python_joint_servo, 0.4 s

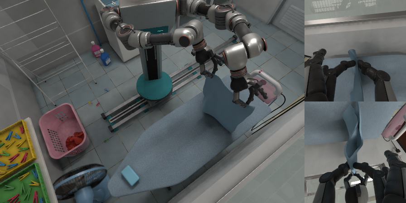R joints 103 -16 -70 42 -106 71 119, 660 257 1228, 50 43 -75, -53 84 12, 0, tips 0 -16 144, 23 78 145, 0 2 139, -23 78 145. L joints 112 22 -102 34 -101 74 -61, 846 349 1228, 56 31 -77, 34 -93 -12, 1, tips 0 13 143, 23 -78 145, 0 -6 141, -23 -78 145. Torso joints 696. Base. Camera 1139 -69 1913, -48 1 -88, 13 99 -7
right.servo_j([1.803, -0.278, -1.225, 0.725, -1.858, 1.238, 2.084])
right.gripper.move(0.000)
right.move_thumb(0.000, -0.016, 0.144)
right.move_index(0.023, 0.078, 0.145)
right.move_middle(0.000, 0.002, 0.139)
right.move_ring(-0.023, 0.078, 0.145)
left.servo_j([1.953, 0.378, -1.776, 0.585, -1.767, 1.297, -1.057])
left.gripper.move(0.001)
left.move_thumb(0.000, 0.013, 0.143)
left.move_index(0.023, -0.078, 0.145)
left.move_middle(0.000, -0.006, 0.141)
left.move_ring(-0.023, -0.078, 0.145)
torso.move(0.696)
base.move(0.000, 0.000, 0.000)

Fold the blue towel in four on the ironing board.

right.servo_j([1.756, -0.172, -1.322, 0.864, -1.922, 1.248, 2.066])
right.move_thumb(0.000, 0.013, 0.128)
right.move_index(0.023, 0.078, 0.144)
right.move_middle(0.000, -0.025, 0.122)
left.servo_j([1.859, 0.335, -1.735, 0.580, -1.750, 1.169, -0.928])
left.gripper.move(0.000)
left.move_thumb(0.000, -0.013, 0.128)
left.move_middle(0.000, 0.025, 0.121)
